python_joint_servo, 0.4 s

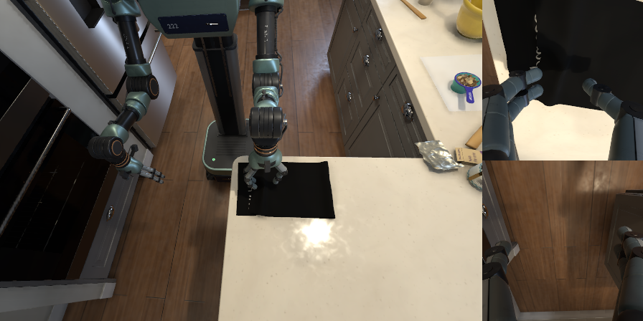R joints 24 0 81 0 -105 -90, 544 -238 828, 0 0 -100, 0 100 0, 126, tips 0 -75 146, 12 74 147, -12 74 147. L joints 34 1 91 1 -113 -81, 601 245 966, 20 0 -98, -15 99 -3, 50, tips 0 34 145, 12 -33 147, -12 -33 146. Torso joints 741. Camera 859 242 1586, -47 -11 -88, -6 99 -9
right.servo_j([0.424, 0.000, 1.413, -0.001, -1.836, -1.570])
right.gripper.move(0.126)
right.move_thumb(0.000, -0.075, 0.146)
right.move_index(0.012, 0.074, 0.147)
right.move_middle(-0.012, 0.074, 0.147)
left.servo_j([0.594, 0.021, 1.585, 0.022, -1.972, -1.419])
left.gripper.move(0.050)
left.move_thumb(0.000, 0.034, 0.145)
left.move_index(0.012, -0.033, 0.147)
left.move_middle(-0.012, -0.033, 0.146)
torso.move(0.741)

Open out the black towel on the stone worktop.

left.servo_j([0.593, 0.021, 1.587, 0.020, -1.969, -1.545])
left.move_thumb(0.000, 0.035, 0.146)
left.move_middle(-0.012, -0.033, 0.147)
